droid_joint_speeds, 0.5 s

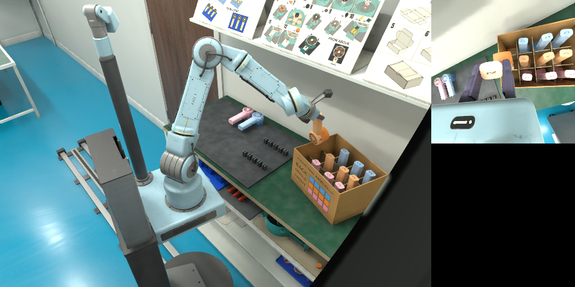R joints -30 26 -60 117 88 43 72, 604 -114 349, 78 3 -63, -2 -100 -7, 35. Torso joints 588. Base. Camera -178 -881 1085, 32 71 -63, 89 -46 -7

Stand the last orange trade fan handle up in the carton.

[0.00, 0.02, -0.02, -0.01, 0.04, -0.03, 0.02, 1.00, 0.001, 0.000, 0.000, 0.000]
